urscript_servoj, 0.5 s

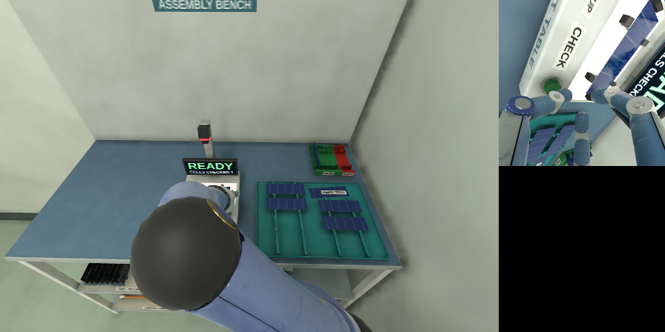R joints -84 35 -51 126 42 4 4, 477 238 93, 57 1 -82, 82 -1 57, 28, tips 0 -22 147, 19 11 147, -19 11 146. Torso joints 571. Base. Head 0 46. Camera 19 151 737, 70 0 -72, 0 -100 0
servoj([-1.4605, 0.6090, -0.8843, 2.2064, 0.7352, 0.0672, 0.0747])
rq_move(205)
set_thumb([0.000, -0.022, 0.147])
set_index([0.019, 0.011, 0.147])
set_middle([-0.019, 0.011, 0.146])
set_torso([0.571])
set_base([0.000, 0.000, 0.0000])
set_head([0.0002, 0.7981])

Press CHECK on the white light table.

servoj([-1.3728, 0.6225, -0.7789, 2.2303, 0.7376, -0.0130, 0.0704])
set_thumb([0.000, -0.021, 0.147])
